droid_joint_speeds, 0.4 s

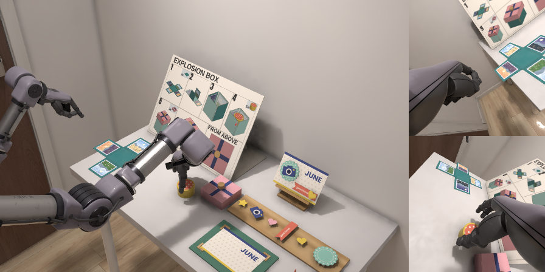R joints 50 1 58 34 -90 -60, 666 -184 56, 0 0 -100, 43 90 0, 76, tips 35 11 126, 26 103 123, 5 100 126, -15 96 122, -37 91 108. L joints 23 3 110 3 -97 1, 554 285 114, 0 0 -100, -100 0 0, 0, tips 33 -78 95, 26 -106 124, 5 -40 64, -11 -37 59, -27 -36 55. Torso joints 558. Base. Camera -21 -960 974, 57 57 -59, 70 -72 -1

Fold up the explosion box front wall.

[0.00, 0.00, 0.00, 0.00, 0.00, 0.00, 0.72, -0.004, 0.173, -0.109, 0.007, 0.062, -0.047, 0.000, 0.087, -0.043, -0.009, 0.098, -0.053, -0.016, 0.066, -0.050, 0.00, 0.00, 0.00, 0.00, 0.00, 0.00, 1.00, 0.000, 0.000, 0.000, 0.000, 0.000, 0.000, 0.000, 0.000, 0.000, 0.000, 0.000, 0.000, 0.000, 0.000, 0.000, 0.000, 0.000, 0.000, 0.000]
